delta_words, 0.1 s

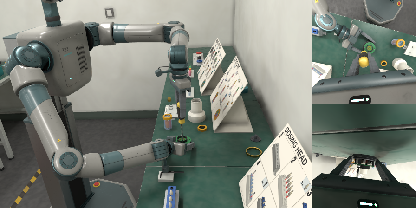R 58 762 1130, 40 44 80, -89 0 45, 91. L 60 583 1095, 0 100 0, -27 0 96, 29. Base. Camera 780, -4 44 90, 100 9 0

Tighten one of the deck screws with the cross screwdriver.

R down 1 tipaway 0 close 10 L away 1 ccw 39 close 29 B500500500
